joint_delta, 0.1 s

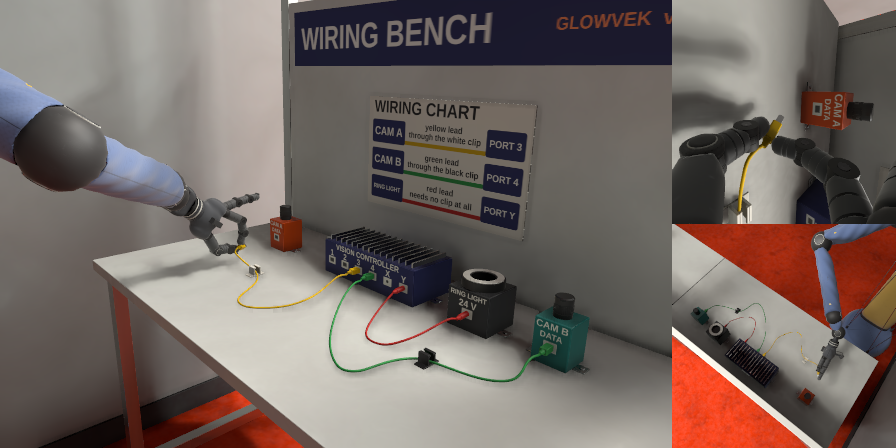R joints 48 47 -80 97 -7 -39 90, 904 -202 66, 76 19 -62, 64 -3 77, 68, tips 0 -28 180, 15 127 155, -15 -3 167. Torso joints 929. Base. Camera 184 -1449 518, 63 73 -28, 76 -65 1

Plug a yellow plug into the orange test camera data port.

R490456454493692368365485t500511497i500501500m500487491 B500500500
